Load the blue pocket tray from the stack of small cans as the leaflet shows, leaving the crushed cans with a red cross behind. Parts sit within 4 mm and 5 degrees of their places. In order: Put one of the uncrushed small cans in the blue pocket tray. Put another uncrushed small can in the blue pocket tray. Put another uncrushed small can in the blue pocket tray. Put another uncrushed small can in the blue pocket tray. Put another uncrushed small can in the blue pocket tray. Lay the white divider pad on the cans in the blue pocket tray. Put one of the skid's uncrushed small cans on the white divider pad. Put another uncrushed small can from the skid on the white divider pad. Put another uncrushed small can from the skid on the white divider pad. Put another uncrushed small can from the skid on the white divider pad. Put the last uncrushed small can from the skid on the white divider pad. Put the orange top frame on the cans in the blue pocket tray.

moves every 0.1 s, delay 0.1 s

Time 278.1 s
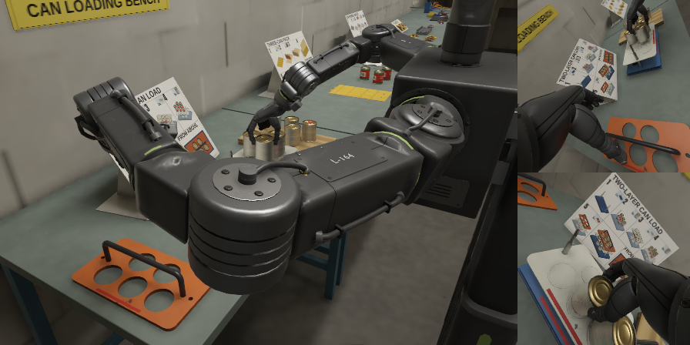C529 R503610493500600499401500517047t512510605i520570605m505569605r491535547l482535542e588551533 L447587396500600500521500402081t513510603i518411604m503410605r489410602l476412586e497550316

R502509502
hold
R501503500
hold
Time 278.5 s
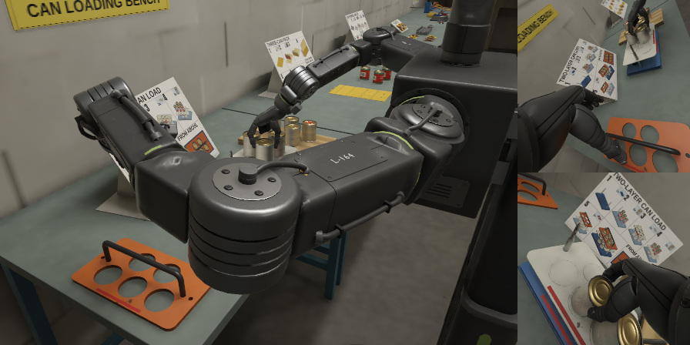C529 R503613494500600498401500517047t513510605i520570605m505569605r491535547l482535542e588552533 L447587396500600500521500402081t513510603i518411604m503410605r489410602l476412586e497550316

hold
R501499500
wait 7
Rt503533491i498483497m500485496r500501500
Rt501516498i499492500m500492499
Rt500499500i500501500m500500501r500499500
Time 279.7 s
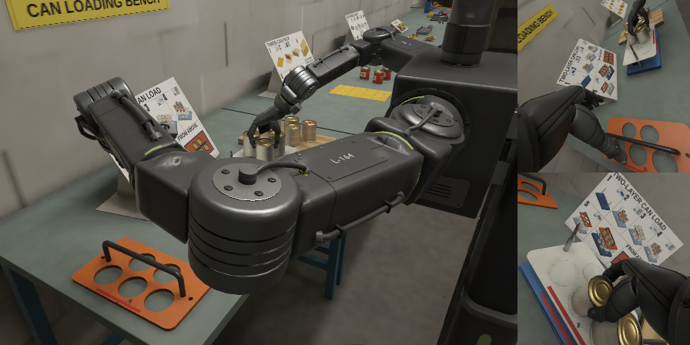C529 R503613494500600498401500517048t512509605i520571605m505569606r491535547l482535542e588552533 L447587396500600500521500402081t513510603i518411604m503410605r489410602l476412586e497550316

Rm500501500r500499500
Rt500499500i500502500m500501500
Rt500499500i500502500m500502499
Rt500497500i500503500m500503500
Rt500492500i500507500m500508500r500500503l500499501
Rt500494500i500504500m500506500r500499503l500498504
Rt500497500i500501500m500503500r500499506l500499503
